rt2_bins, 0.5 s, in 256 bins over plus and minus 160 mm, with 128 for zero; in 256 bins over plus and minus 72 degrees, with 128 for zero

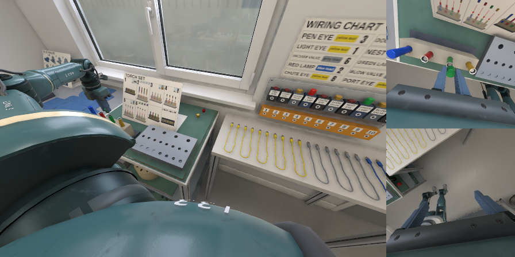R 380 -336 499, 0 0 -100, 0 -100 0, 110. L 254 749 197, -1 0 -100, 29 -96 0, 20. Base. Head 38 44. Camera 94 50 591, 57 44 -70, 61 -79 0

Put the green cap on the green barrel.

0 128 128 128 128 128 128 0 127 130 111 128 128 128 220 128 128 128 128 128
